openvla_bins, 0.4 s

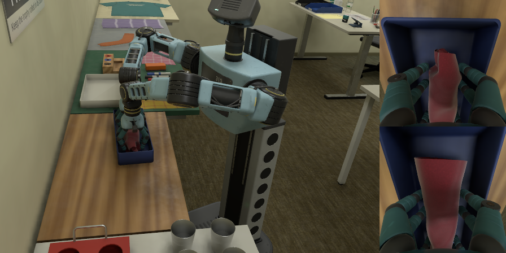R -246 -4 1439, -6 86 50, 97 -7 22, 61, tips 19 -39 131, 19 38 131, -19 36 131, -19 -36 131. L -216 67 1325, -6 86 50, -97 6 -23, 52, tips 19 35 131, 19 -33 131, -19 -35 131, -19 35 131. Base. Camera 767, 6 -86 -50

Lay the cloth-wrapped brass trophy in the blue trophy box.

129 128 127 128 128 128 148 128 129 128 128 127 128 128 126 128 128 130 128 128 129 128 128 128 128 135 128 128 128 128 128 128 128 129 128 128 128 128 128 128 128
